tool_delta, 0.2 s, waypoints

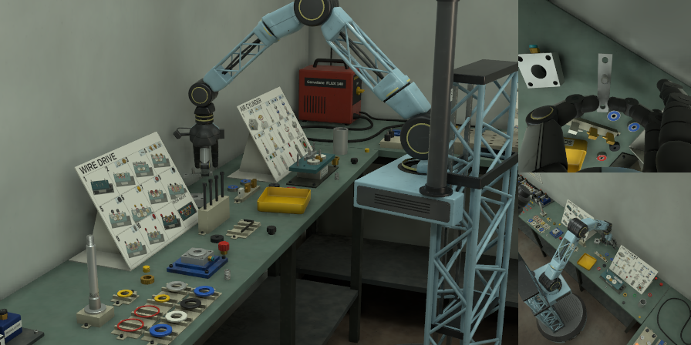R -183 734 2481, 0 100 6, -4 -6 100, 12, tips 0 -21 158, 30 97 175, 0 15 160, -30 101 174. Base. Camera 809, 0 28 96, 100 1 0

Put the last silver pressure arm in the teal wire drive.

R495503446500500500488t500513493i500498501m500479488r500497501 B500500500
